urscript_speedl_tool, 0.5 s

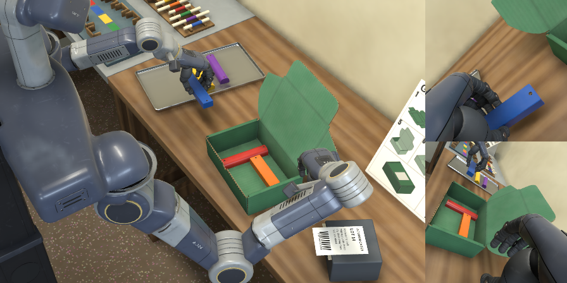R 179 1075 945, -5 97 25, -19 -26 95, 39, tips 15 20 124, 21 74 125, 4 74 126, -13 75 122, -27 77 110. L -79 1154 1372, 1 100 0, -92 1 -40, 25, tips 16 -28 124, 21 -68 125, 4 -68 125, -13 -67 121, -27 -65 109. Base. Camera 1259, -2 70 71, 100 3 0

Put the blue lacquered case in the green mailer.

speedl(in_tool([0.000, -0.001, 0.000, 0.00, 0.00, 0.00]), a=5) # right
rq_move(150) # right
set_thumb([0.000, 0.000, 0.000]) # right
set_index([0.000, 0.000, 0.000]) # right
set_middle([0.000, 0.000, 0.000]) # right
set_ring([0.000, 0.000, 0.000]) # right
set_little([0.000, 0.000, 0.000]) # right
speedl(in_tool([0.164, 0.003, -0.009, -0.02, 0.00, 0.01]), a=5) # left
rq_move(228) # left
set_thumb([0.000, 0.000, 0.000]) # left
set_index([0.000, 0.000, 0.000]) # left
set_middle([0.001, 0.004, -0.001]) # left
set_ring([0.000, 0.000, 0.000]) # left
set_little([0.000, 0.000, 0.000]) # left
set_base([0.000, 0.000, 0.000])
